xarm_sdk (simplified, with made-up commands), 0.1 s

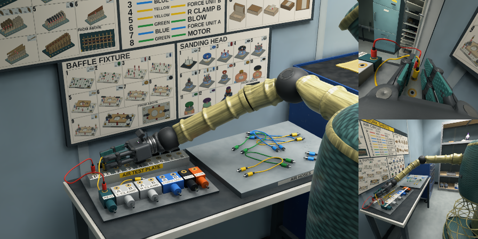R 970 143 85, 24 96 -12, 97 -25 0, 25. Base. Camera -415 921 931, 72 -57 -41, -63 -78 -2
arm.set_servo_cartesian([970.4, 142.9, 85.0, -178.8, -83.1, 74.5])
arm.set_gripper_position(187)
base.move(0.0, 0.0, 0.0)

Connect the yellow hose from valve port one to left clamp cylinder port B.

arm.set_servo_cartesian([970.1, 141.9, 85.5, -178.7, -83.1, 74.5])
